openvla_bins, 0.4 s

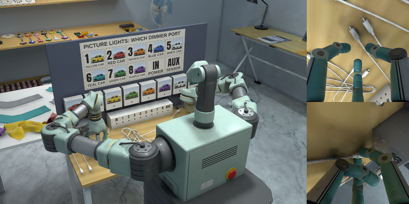R 248 50 1855, 26 36 89, 29 -91 28, 20, tips 0 28 100, 9 6 148, -13 7 150. L -264 206 1460, 0 88 47, -98 -10 19, 32, tips 0 25 146, 21 -12 146, -21 -12 147. Base. Camera 924, 0 -88 -47

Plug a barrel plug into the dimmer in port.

128 128 128 128 128 128 9 128 128 128 126 126 127 128 128 128 128 128 128 128 128 128 60 128 128 128 128 128 128 128 128 128 128 128 128
